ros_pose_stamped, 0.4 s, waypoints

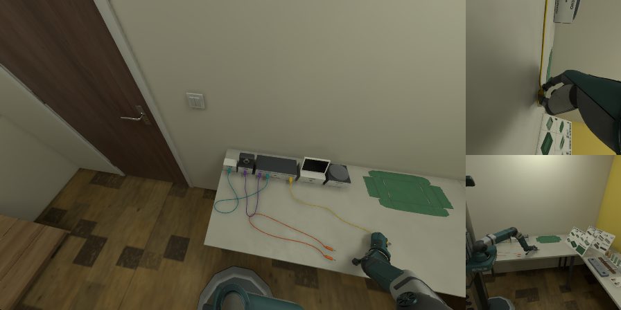R 618 465 15, 80 2 -60, 8 99 15, 0, tips 19 57 116, 25 77 126, 5 40 64. Base. Head 100 54. Camera -73 245 878, -10 58 -81, 98 17 0
pose: {position: {x: 0.6179, y: 0.4651, z: 0.0149}, orientation: {x: 0.070, y: 0.891, z: 0.047, w: 0.447}}
gripper: {position: 0.0000}
thumb: {thumb_x: 0.0187, thumb_y: 0.0573, thumb_z: 0.1160}
index: {index_x: 0.0246, index_y: 0.0772, index_z: 0.1255}
middle: {middle_x: 0.0051, middle_y: 0.0400, middle_z: 0.0639}
base: {forward: 0.0000, left: 0.0000, turn_left: 0.000}
head: {pan: 1.745, tilt: 0.944}

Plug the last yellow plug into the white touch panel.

pose: {position: {x: 0.6173, y: 0.4658, z: 0.0212}, orientation: {x: 0.067, y: 0.891, z: 0.046, w: 0.447}}
thumb: {thumb_x: 0.0226, thumb_y: 0.0693, thumb_z: 0.1086}
index: {index_x: 0.0233, index_y: 0.0659, index_z: 0.1237}
middle: {middle_x: 0.0051, middle_y: 0.0399, middle_z: 0.0640}
base: {forward: -0.0001, left: 0.0000, turn_left: 0.000}
